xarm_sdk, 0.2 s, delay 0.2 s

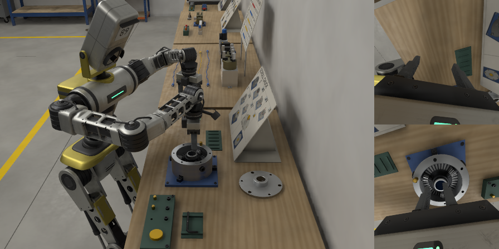R 415 56 125, 0 0 -100, 44 -90 0, 30. L 234 358 154, 0 0 -100, 100 -7 0, 80. Base. Camera 1008 -1063 912, -43 76 -48, 88 48 -2
right.set_servo_cartesian([414.5, 56.3, 125.5, -179.9, -0.3, 26.1])
right.set_gripper_position(235)
left.set_servo_cartesian([233.8, 358.2, 154.0, 180.0, 0.0, 86.2])
left.set_gripper_position(619)
base.move(0.0, 0.0, 0.0)

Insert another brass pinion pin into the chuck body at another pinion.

right.set_servo_cartesian([412.0, -39.6, 111.9, -180.0, -0.1, 26.1])
left.set_servo_cartesian([233.8, 358.1, 154.2, 180.0, -0.1, 86.2])
